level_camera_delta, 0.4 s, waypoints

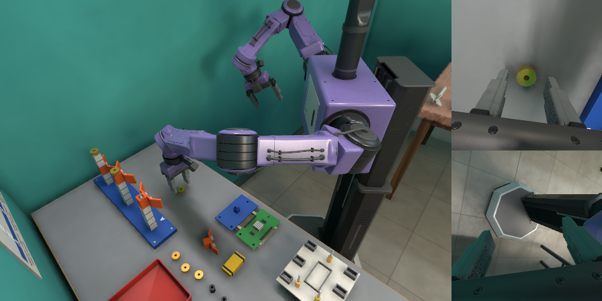R 148 567 983, 49 87 -4, 84 -48 -25, 94. L -209 716 670, 0 100 0, -70 0 -71, 50. Base. Camera 758, -4 64 77, 100 6 0

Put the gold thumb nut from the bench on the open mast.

R500500500 L500524499500500500500 B500500500
